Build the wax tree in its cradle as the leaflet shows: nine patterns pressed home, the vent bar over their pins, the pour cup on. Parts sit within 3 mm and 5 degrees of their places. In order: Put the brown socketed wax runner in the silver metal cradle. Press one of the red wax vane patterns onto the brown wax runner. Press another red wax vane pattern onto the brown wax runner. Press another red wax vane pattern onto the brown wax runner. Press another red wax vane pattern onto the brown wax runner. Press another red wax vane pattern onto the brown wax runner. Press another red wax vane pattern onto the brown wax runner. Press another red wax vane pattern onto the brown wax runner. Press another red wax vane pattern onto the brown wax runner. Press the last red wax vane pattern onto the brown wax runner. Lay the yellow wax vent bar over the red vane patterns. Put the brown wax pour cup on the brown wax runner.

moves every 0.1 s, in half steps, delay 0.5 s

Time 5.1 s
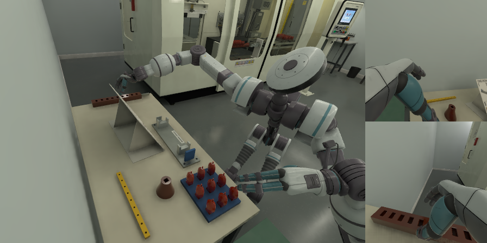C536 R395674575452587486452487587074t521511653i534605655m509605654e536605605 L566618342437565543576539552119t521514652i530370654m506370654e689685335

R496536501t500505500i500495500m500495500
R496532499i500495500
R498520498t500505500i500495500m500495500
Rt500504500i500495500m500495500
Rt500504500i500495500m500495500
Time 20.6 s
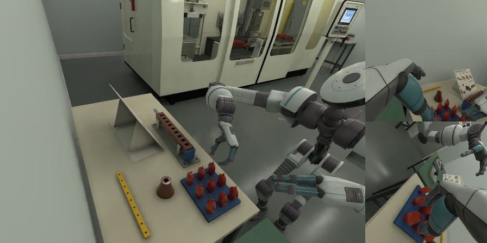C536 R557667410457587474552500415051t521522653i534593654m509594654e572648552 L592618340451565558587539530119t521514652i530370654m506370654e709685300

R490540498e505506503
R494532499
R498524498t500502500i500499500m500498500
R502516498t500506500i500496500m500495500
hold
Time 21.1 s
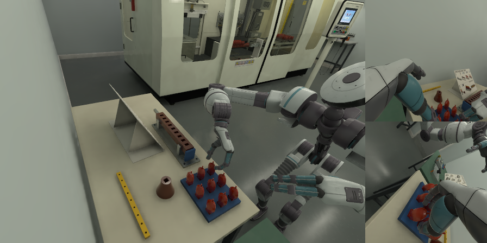C536 R553678409458587474553500415051t521522653i534593654m509594654e573651553 L592618340451565558587539530119t521514652i530370654m506370654e709685300

R502500498t500505500i500496500m500495500
R502500498t500504500i500496500m500495500
Rt500499500i500501500m500499500
Rt500504499i500499500m500499499
Rt501509498i499497500m500498499
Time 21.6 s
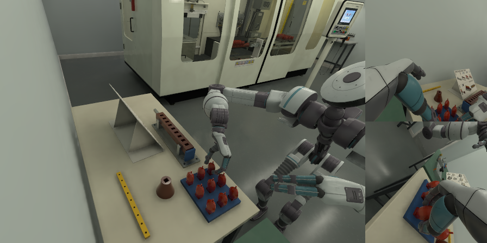C536 R553683409457587474553500415043t522527653i534590654m509590654e574652553 L592618340451565558587539530119t521514652i530370654m506370654e709685300

Rt501512497i499495499m500496498
R500498500t501511498m500495499
R500486500
R500474500t500510498i500494499m500494499
R498462502500504500500
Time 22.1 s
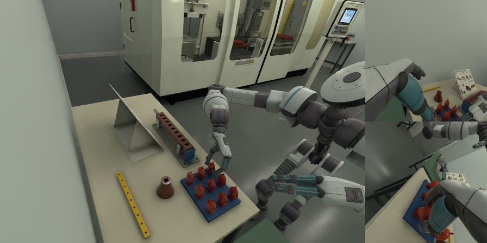C536 R553683409457587474553500415040t522528653i534589655m509588654e573652553 L592618340451565558587539530119t521514652i530370654m506370654e709685300

R495454507500510500500
R483442521500520500500
R468434539500528500500
R452436556500534500500
R444446567500538498500e523462543
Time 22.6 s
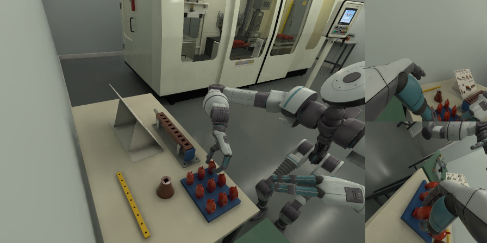C536 R553678409457587474552500414038t522530653i534589654m509588655e573651552 L592618340451565558587539530119t521514652i530370654m506370654e709685300

R438456574500538500500
R437464574500538500500
R435470575500538500500
R433476577500538500500
R433480577500538502500
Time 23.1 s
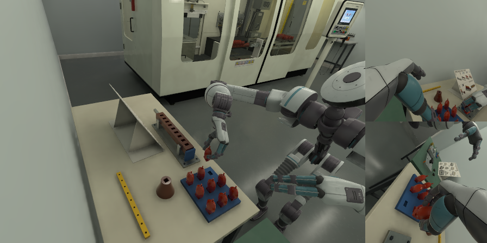C536 R543663420453587486528500404038t522530653i534589654m509588655e576644559 L592618340451565559587539530119t521514652i530370654m506370654e709685300

R435484577502538502500
R435488577502538502500
R435490575500540502500
R435492575500540500500
R434494573500538500500
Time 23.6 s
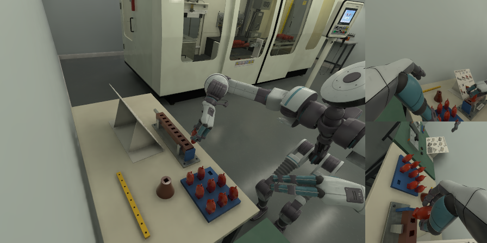C536 R526656441451587502494500400038t522530653i534589654m509588655e583638569 L592618340451565559587539530119t521514652i530370654m506370654e709685300

R436498572502538502500e507490509
R436500572502538502500e505490505
R436500572500538502500
R434502573500538502500
R434504573502538502500
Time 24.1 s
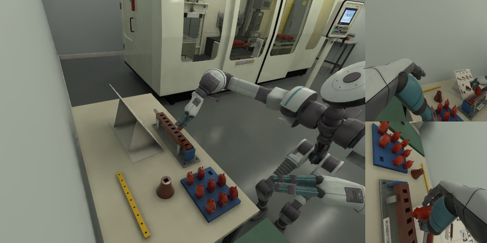C536 R509653462455587519460500408038t522530653i534589654m509588655e588636574 L592618340451565558587539530119t521514652i530370654m506370654e709685300

R434504573502538500500
R436504570502536500500
R439502566502532502500
R451502552502526502500
R467500535500518502500
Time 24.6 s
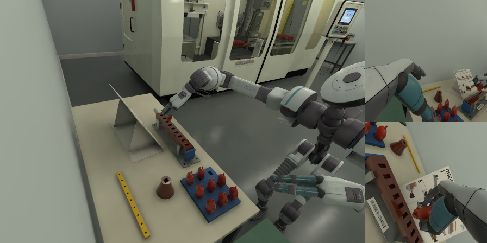C536 R492653482464587534431500427038t522530653i534589654m509588655e588635575 L592618340451565558587539530119t521514652i530370654m506370654e709685300

R484500517
R495500505502502502500
hold
hold
hold
